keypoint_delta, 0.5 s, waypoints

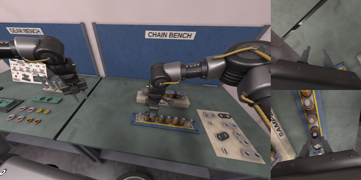R 100 475 327, 0 100 0, -14 0 -99, 36. L -318 392 370, 0 100 0, 86 0 52, 39. Base. Camera 563, 0 66 75, 100 0 0

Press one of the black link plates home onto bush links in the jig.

R500506499494500465504500535 L500500500 B500500500
